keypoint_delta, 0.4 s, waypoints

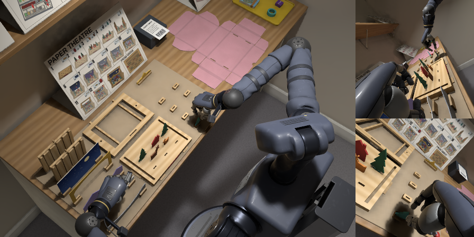R 172 1284 796, 0 100 0, -81 0 59, 5, tips 15 32 124, 16 62 126, 6 43 74, -10 40 66, -21 39 60. L -95 1246 474, 24 85 48, -37 53 -76, 18, tips 17 -24 106, 17 -70 108, 6 -43 74, -10 -40 66, -22 -39 60. Base. Camera 2194, 6 85 52, 100 -7 0

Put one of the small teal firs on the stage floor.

R498528499506501500499501504t500500500i500500500m500500500r500500500l500500500 L500500500502498504498503497t500500500i500500500m499500500r500500499l500500499 B500500500
